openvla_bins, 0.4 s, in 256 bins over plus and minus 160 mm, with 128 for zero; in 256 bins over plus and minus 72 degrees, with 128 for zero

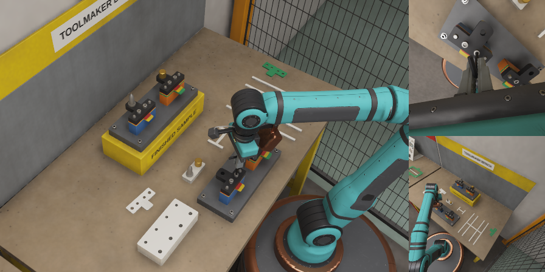R 99 76 1440, -6 65 75, -31 -73 61, 6. Camera 1292, 7 -65 -76

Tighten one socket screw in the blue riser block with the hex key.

128 125 125 128 128 128 0
